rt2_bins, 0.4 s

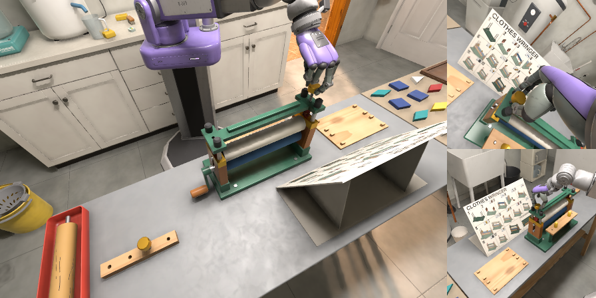R 522 473 271, -1 0 -100, 90 44 0, 24, tips 15 27 121, 24 66 123, 6 66 123, -8 28 64, -17 31 57. Base. Camera 991 240 586, -65 -4 -76, 2 100 -7

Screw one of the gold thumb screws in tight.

0 128 128 128 127 128 68 230 128 132 126 128 125 127 128 125 127 128 128 128 128 128 128 128 128 128
